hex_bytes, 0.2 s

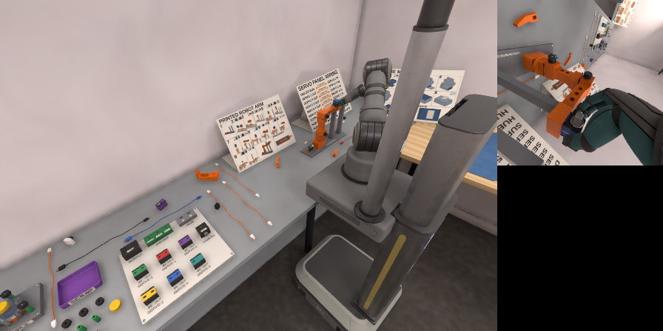R 420 555 1175, -51 49 71, -80 4 -60, 31, tips 12 16 105, 20 60 105, 5 59 105. Base. Camera 785, -7 62 78, 99 11 0

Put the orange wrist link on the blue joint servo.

7FD8077FA8008008008937FF810801800800800800800800800800800
